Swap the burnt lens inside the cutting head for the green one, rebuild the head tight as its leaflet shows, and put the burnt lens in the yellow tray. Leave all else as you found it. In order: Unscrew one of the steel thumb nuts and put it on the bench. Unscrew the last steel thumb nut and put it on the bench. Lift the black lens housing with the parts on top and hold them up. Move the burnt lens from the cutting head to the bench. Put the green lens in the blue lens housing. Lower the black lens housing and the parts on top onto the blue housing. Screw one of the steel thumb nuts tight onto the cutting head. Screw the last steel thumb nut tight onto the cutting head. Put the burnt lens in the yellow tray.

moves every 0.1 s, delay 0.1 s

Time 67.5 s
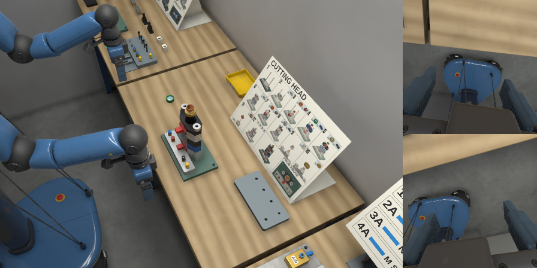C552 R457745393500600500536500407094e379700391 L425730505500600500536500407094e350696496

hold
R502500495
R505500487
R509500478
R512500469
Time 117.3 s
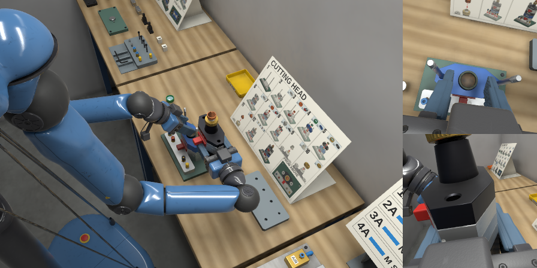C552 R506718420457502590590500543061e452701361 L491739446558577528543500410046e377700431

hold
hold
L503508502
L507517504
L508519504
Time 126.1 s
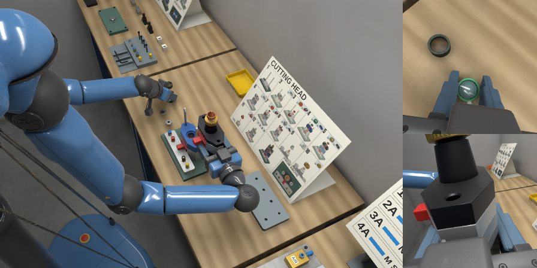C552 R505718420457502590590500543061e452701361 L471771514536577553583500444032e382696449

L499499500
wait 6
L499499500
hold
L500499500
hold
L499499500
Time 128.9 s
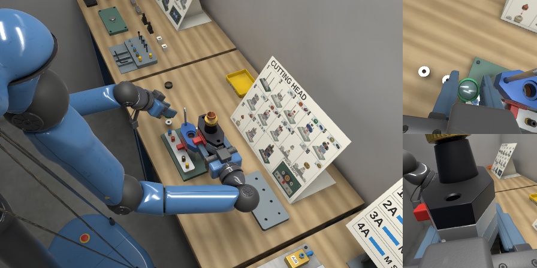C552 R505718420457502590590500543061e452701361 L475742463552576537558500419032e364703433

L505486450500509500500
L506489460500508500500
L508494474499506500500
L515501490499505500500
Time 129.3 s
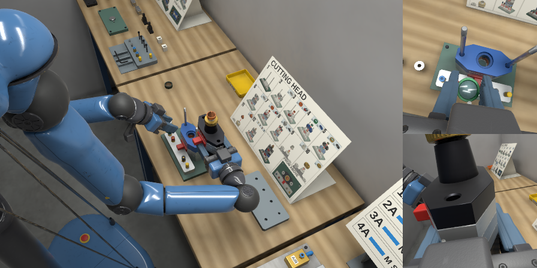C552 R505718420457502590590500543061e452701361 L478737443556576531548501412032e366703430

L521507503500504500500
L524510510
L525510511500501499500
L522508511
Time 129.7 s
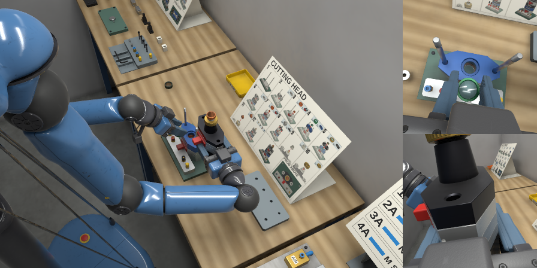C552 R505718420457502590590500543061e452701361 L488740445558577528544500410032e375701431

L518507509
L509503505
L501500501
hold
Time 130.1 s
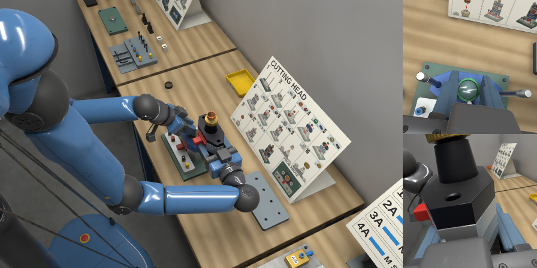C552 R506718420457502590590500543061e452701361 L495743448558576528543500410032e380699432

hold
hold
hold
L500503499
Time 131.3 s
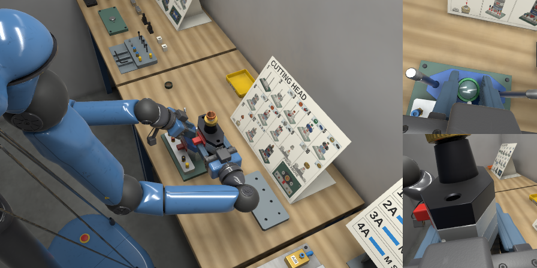C552 R505718420457502590590500543061e452701361 L495748448558576528543500410032e381699432

L499499500
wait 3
L499499500500500500514
L499499500500500500512
hold
hold
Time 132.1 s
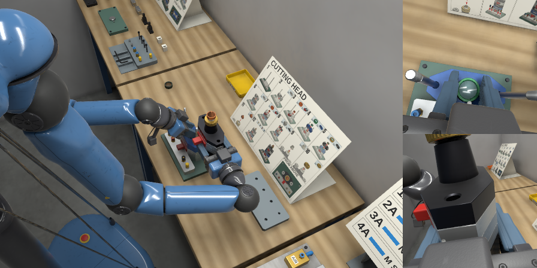C552 R505718420457502590590500543061e452701361 L495748448558577528543500410041e381699432

hold
hold
L497496498
L493488496
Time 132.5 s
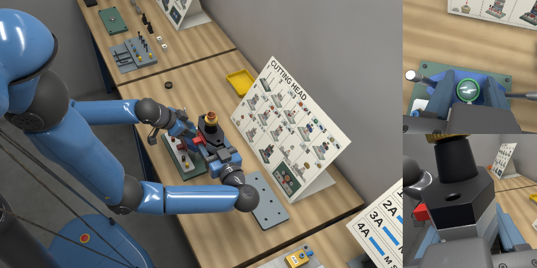C552 R505718420457502590590500543061e452701361 L495747448558577528543500410044e380699432

L488482494
L485479493
L481481492
L475487489500501500500
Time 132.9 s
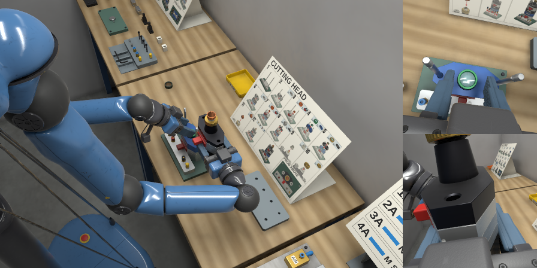C552 R505718420457502590590500543061e452701361 L489739445558576528543500410044e375701431

R497497503 L474492488499503501500
R492497511 L478495490499508503500
R488497519 L483498493498514506503
R485498528 L487501499498520509500
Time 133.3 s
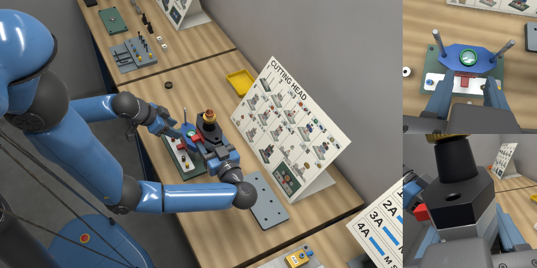C552 R503718425457502590590500543061e450702362 L480737440557580519532500405044e367703431

R483498533 L490504505498524511500
R483498534 L491508513498525511500
R483498533 L491511521499526512497
R483498532 L491513527501527512500
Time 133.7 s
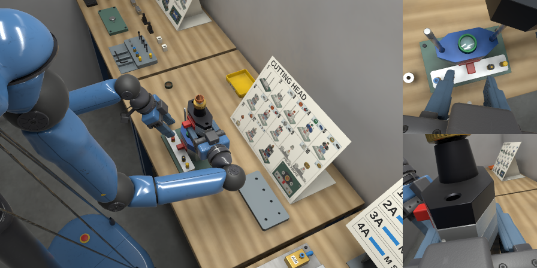C552 R496719440457503590590500543061e445703365 L476741446545589497494500400044e371702435

R484498530 L492515531503527512496
R486497525 L492517535504527511506
R489497517 L492517536505527511500
R495496507 L492517535506527511500
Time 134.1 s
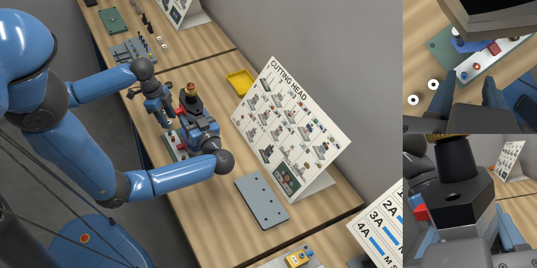C552 R490720451457503590590500543061e443703366 L472748461525596487453500412040e382697443

L493518531508527510500
L494518527509527509500
L495518522509526508500
L497519516509524506503
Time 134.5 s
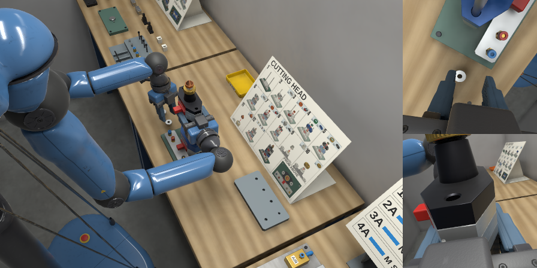C552 R490720452457502590590500543061e443703366 L470757474506599491422500438040e392691449

L498520510509520504500
R498497500 L498519506506513503495
L498515503503507501500
L499506501502503500500
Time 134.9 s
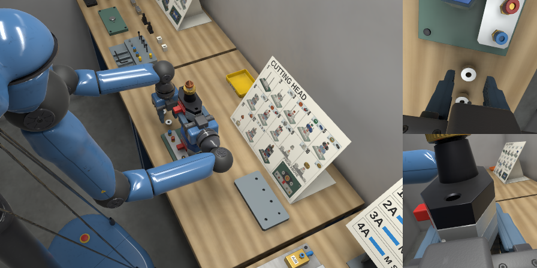C552 R490720452457502590590500543061e443703366 L469766477500600499410500457043e396689450

L499500499501500500505
L499499499
hold
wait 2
R499501500
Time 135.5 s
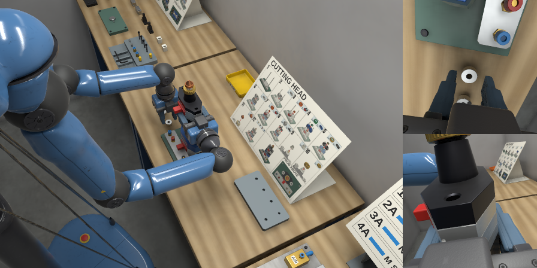C552 R490720452457502590590500543061e443703366 L469766477500600500410500457038e397689450

R500506500
R500509500
R499508500
R498504499
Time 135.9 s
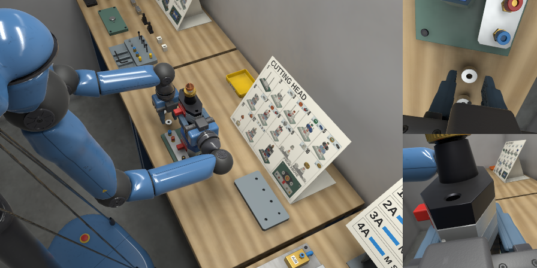C552 R490724452457502590590500543061e445703367 L469766477500600500410500457038e397689450

R499500499500500500500
R499497499
hold
R499497499
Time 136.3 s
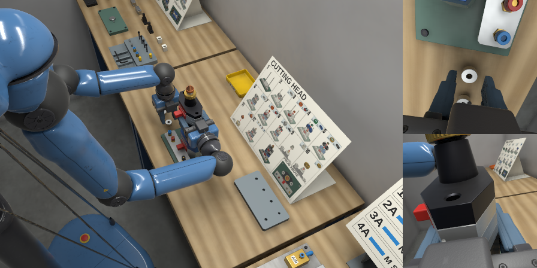C552 R490725452457502590590500543061e445703367 L469766477500600500410500457038e397689450

R499505499
R499513499
R499518499
R499520499
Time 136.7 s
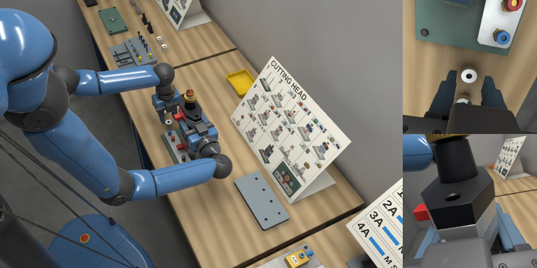C552 R490731452457502590590500543061e447702368 L469766477500600500410500457038e397689450

R499520499
R498521499
R499520499
R499517499
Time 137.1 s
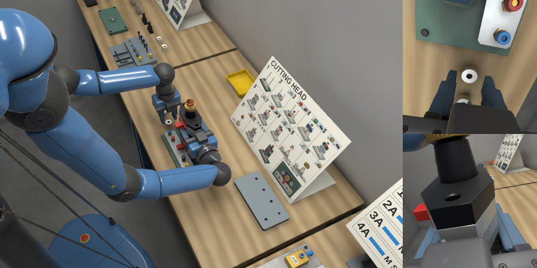C552 R490742452457502590590500543061e452701370 L469766477500600500410500457038e397689450

R499512499
R498507499
R499502499
hold
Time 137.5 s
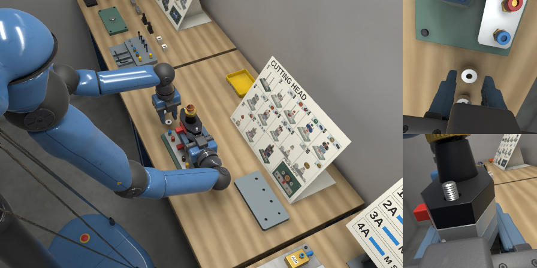C552 R490746452457502590590500543061e455700372 L469766477500600500410500457038e397689450

hold
hold
R500498500500500500500
hold
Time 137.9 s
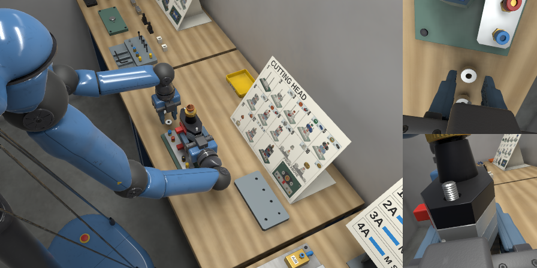C552 R490746452457502590590500543061e455700372 L469766477500600500410500457038e397689450

hold
hold
R499497500
hold
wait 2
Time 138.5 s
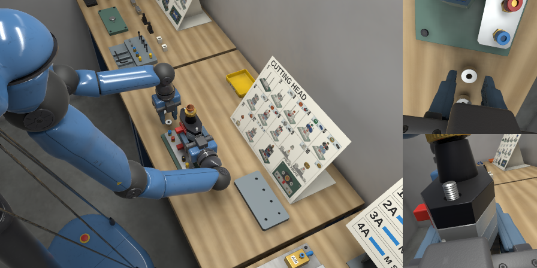C552 R490746452457502590590500543061e454700371 L469766477500600500410500457038e397689450

R499497499
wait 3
R499499500500500500516
hold
L499499500
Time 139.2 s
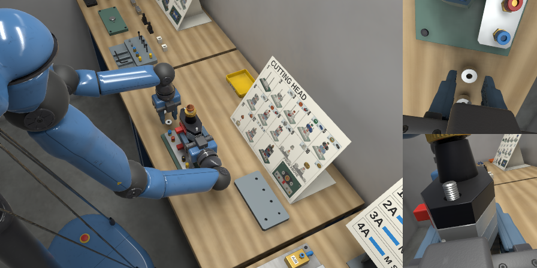C552 R490746452457501590590500543061e455700372 L469766477500600500410500457038e397689450

hold
hold
hold
R500501498 L500500500
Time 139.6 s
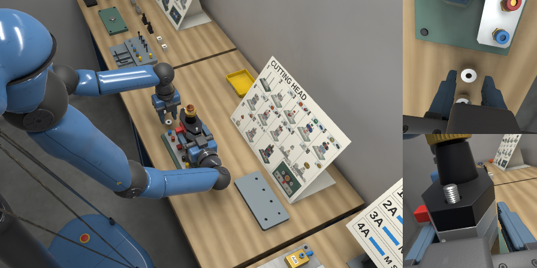C552 R489745452457501590590500543077e455700371 L469766477500600500410500457038e397689450

R503502491 L500506501
R507503483 L501512501
R512502475 L500515501
R516500469 L500514500
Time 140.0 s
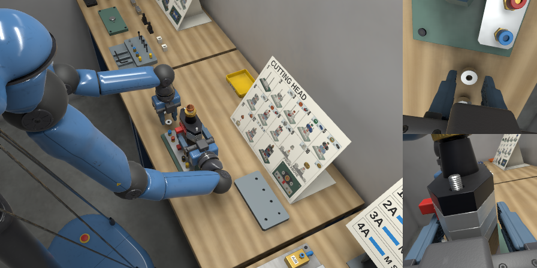C552 R492746447457501590590500543077e456700370 L469770478500600500410500457038e398687451

R517496465 L500508500
R517492464
R517488464
R516485465
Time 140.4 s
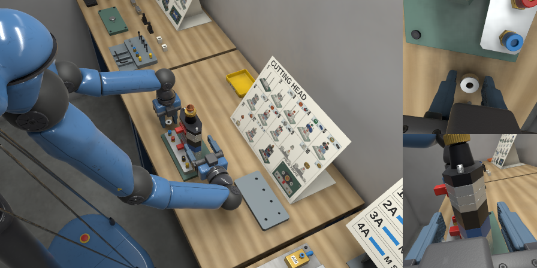C552 R500744431457502590590500543077e460699365 L469773478500600500410500457038e399687451

R513486471
R510489480 L500500500
R505493490
R501497497
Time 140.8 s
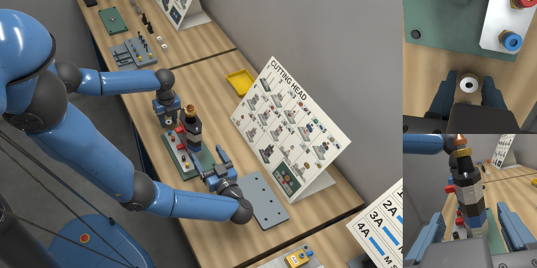C552 R505739420457502590590500543077e461699362 L469773478500600500410500457038e399687451

hold
R500500500 L500499500500500500462
hold
hold
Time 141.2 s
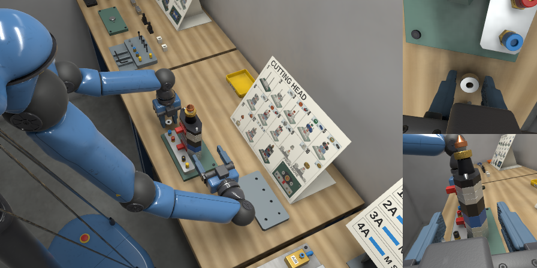C552 R505739420457501590590500543077e461699362 L469773478500600500410500457038e399686451

hold
hold
hold
hold
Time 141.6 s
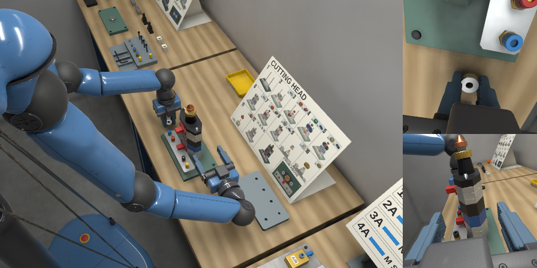C552 R505739420457501590590500543077e461699362 L469773478500600500410500457025e399686451

hold
hold
hold
R501500500
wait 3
L500489500
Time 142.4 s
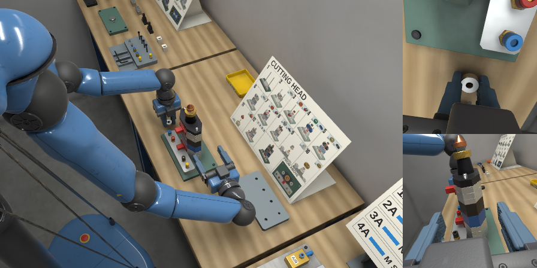C552 R505739420457501590590500543077e462698362 L469773478500600500410500457025e399686451

L500476499
L500465498500498500500
L501458497500495500500
L503454494500491501500
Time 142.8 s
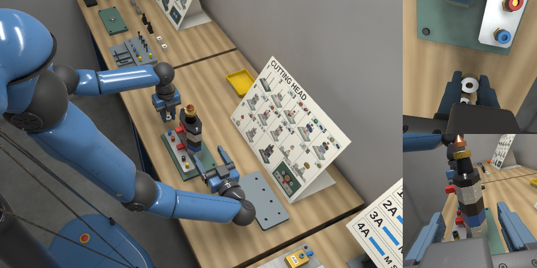C552 R505739420457501590590500543077e462698362 L470761477501600500411501455025e395690449

L505453490500487502500
L510455485499485501500
L516456481499483501500
L520457478500483501500
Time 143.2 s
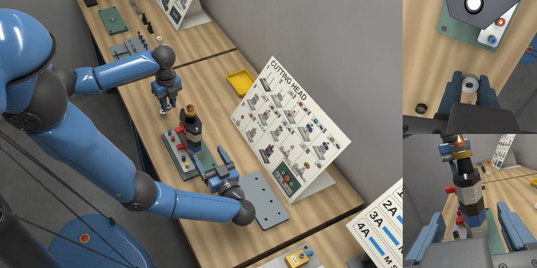C552 R505739420457501590590500543077e462698362 L473741472500600500422500438025e399688447

L522459476500484500500
L522463476500484500500
L521467478500484500500
L516479483500487499500
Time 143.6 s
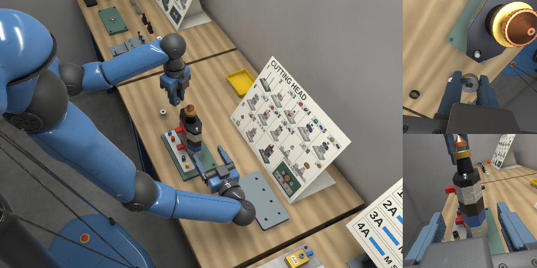C552 R505739420457501590590500543077e462698362 L483723462499600500440500420025e408681444

L510492489500491499500
L505505494500494500500
L503513498500496499500
L501511499
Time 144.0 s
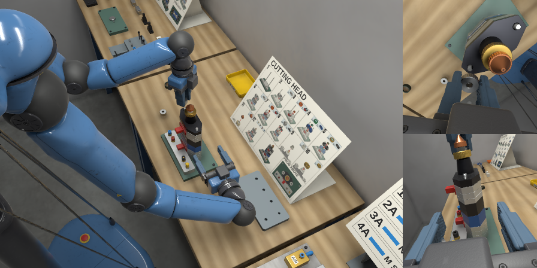C552 R505739420457501590590500543077e461698362 L487722457500600501451500413025e410680443

hold
hold
hold
L500502500
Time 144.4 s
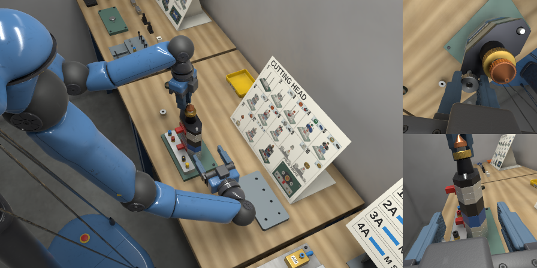C552 R505739420457501590590500543077e461698362 L487724457501600501452501412025e410680443

L500504501
L499506501
L499506500500504500500
L500503500500523500500
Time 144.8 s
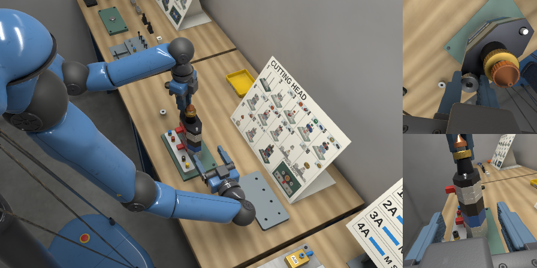C552 R505739420457501590590500543077e461698362 L487726457501600500450501413025e409680443

L499501500500544501500
L499499500500552501500
L499499500500550501500
L499499500500531500500
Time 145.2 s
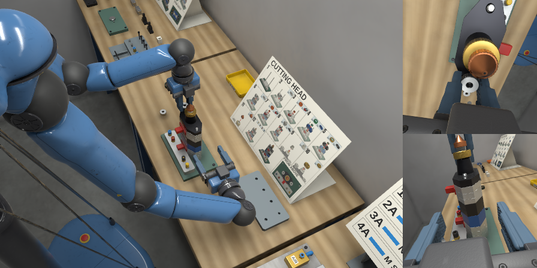C552 R505739420457501590590500543077e461698362 L487727458500600500405500468025e409680443

L499499500500511500500
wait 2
L499499500500500500515
L499499500500500500503
L500499499500499500500
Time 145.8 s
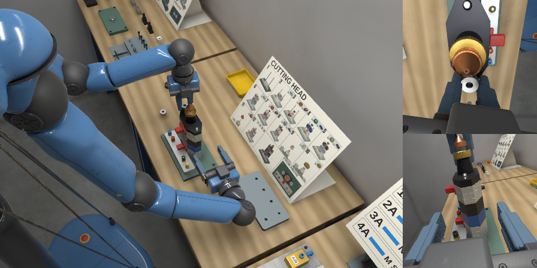C552 R505739420457501590590500543077e461698362 L487727458501600500403501477025e409680443

L503499494500494501500
L506499492500489500500
L500499508500487500500
L494499523500487500500
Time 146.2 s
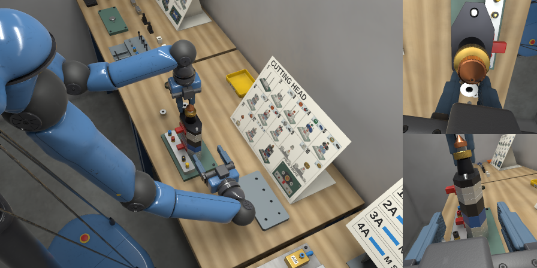C552 R505739420457501590590500543077e461698362 L488726457500600500407500464028e410679443

L490500519500492500500
L492500505500497499500
L501500486
L508500473
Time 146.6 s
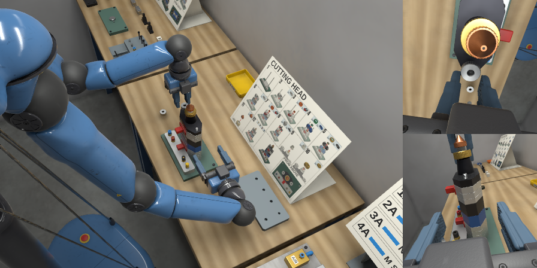C552 R505739420457502590590501543077e462698362 L486726460501600500410501457029e408681444

L510500478
L507499494
L499499515
L492500529
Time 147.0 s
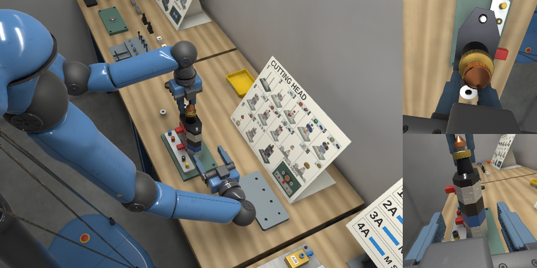C552 R505739419457501590590500543077e462698362 L488726456500600500410500457029e411679443

L490500523
L492500507
L501501485
L509500471
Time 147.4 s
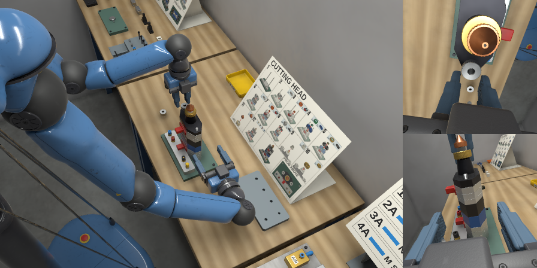C552 R505739421457502590590501543077e461698362 L485727460501600500410501457028e408681444

L510500477
L507499494
L499498516
L491500529500500500500
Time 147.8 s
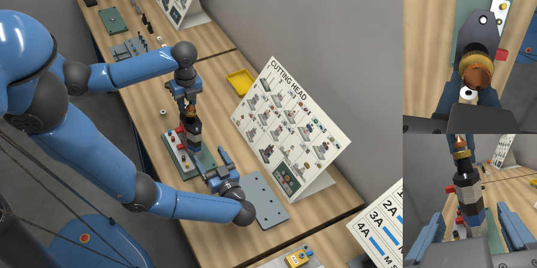C552 R505739419457501590590500543077e462698362 L488727456500600500410500457028e411679443

L489500523
L492500507
L501501485
L509500470
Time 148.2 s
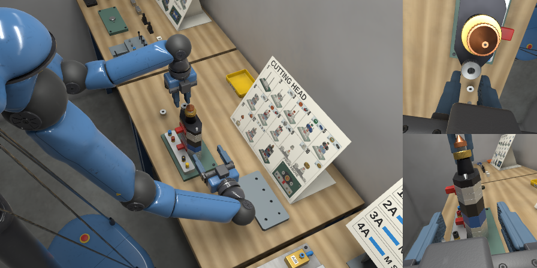C552 R505739421457502590590501543077e461698362 L485727460501600500410500457028e408681444

L510500477
L507500494
L499499516
L491499529
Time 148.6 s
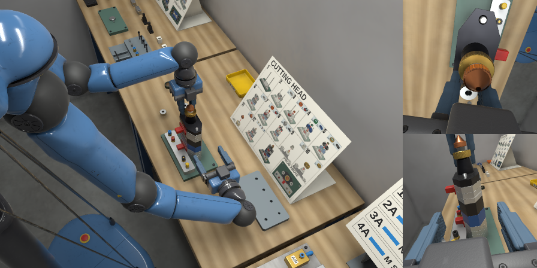C552 R505739419457501590590500543077e462698362 L488727456500600500410500457029e411679443

L490499524
L493500506
L501501484
L509500471
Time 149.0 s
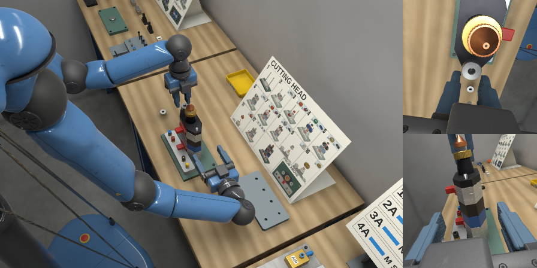C552 R505739421457502590590501543077e461698362 L486727460501600500410500457029e408681444

L510499478
L507499495
L498499516
L491499530
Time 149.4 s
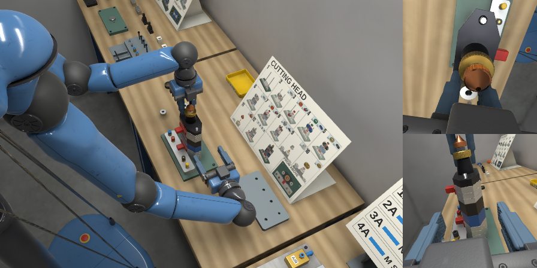C552 R505739419457501590590500543077e462698362 L488727456500600500410500457028e411679443

L490500523
L493500506
L501501484
L509500471
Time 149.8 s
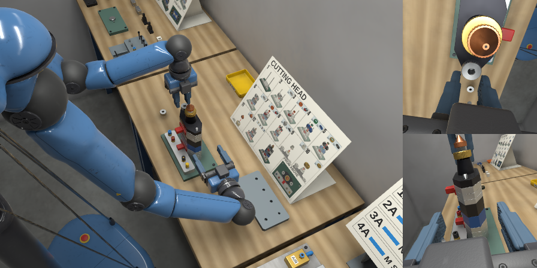C552 R505739421457502590590501543077e461698362 L486727460501600500410500457028e408681444

L510500478
L506499495
L498499516
L491500530
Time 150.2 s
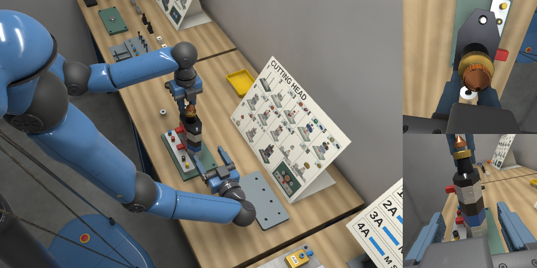C552 R505739419457501590590500543077e462698362 L488727456500600500410500457028e411679443

L490500523
L493500506
L501501484
L509500471
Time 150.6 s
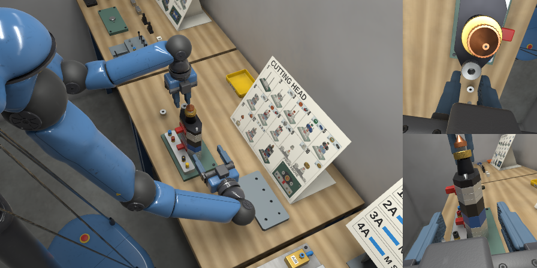C552 R505739421457502590590501543077e461698362 L485727460501600500410501457029e408681444

L510500477
L506499494
L498499516
L490500529
